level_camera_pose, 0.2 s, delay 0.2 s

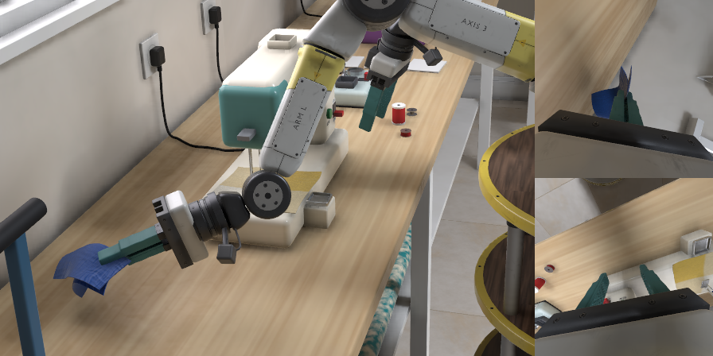R 171 651 1647, -27 95 14, -45 0 -89, 64. L -283 676 1180, -94 27 -21, -23 -95 -21, 3. Camera 1586, -2 42 91, 100 6 0
R543663662473595514455500411064 L429669545406527479477405479003

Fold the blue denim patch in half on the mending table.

L436674551407530480475406477001
